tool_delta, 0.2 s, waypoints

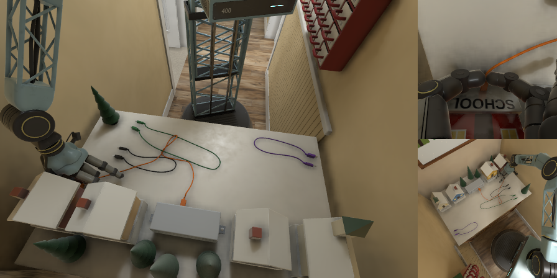R -410 654 238, 7 98 -20, 100 -7 -4, 0, tips 0 -15 158, 30 112 167, 0 8 160, -30 112 167. Base. Camera 676, 2 84 54, 100 -2 0

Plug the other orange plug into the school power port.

R498501500500500500518t500492500i500512490m500512500r500513490 B500500500
